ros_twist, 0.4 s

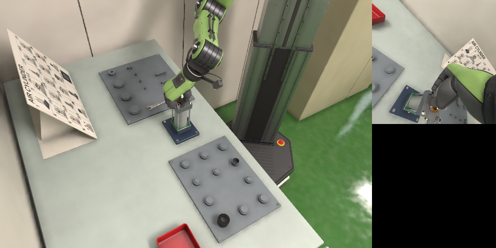R 407 -411 161, -29 3 -96, 46 -87 -17, 9, tips 15 30 124, 16 63 126, 6 44 74, -10 40 66. Base. Camera 1085 -334 881, -64 -5 -77, -11 99 3

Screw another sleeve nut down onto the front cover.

twist: {linear: {x: 0.001, y: 0.002, z: 0.000}, angular: {x: -0.06, y: 0.05, z: 0.53}}
gripper: {position: 0.003}
thumb: {thumb_x: 0.002, thumb_y: 0.011, thumb_z: -0.004}
index: {index_x: 0.001, index_y: -0.011, index_z: -0.003}
middle: {middle_x: 0.000, middle_y: 0.000, middle_z: 0.000}
ring: {ring_x: 0.000, ring_y: 0.000, ring_z: 0.000}
cmd_vel: {linear: {x: 0.000, y: 0.000}, angular: {z: 0.000}}
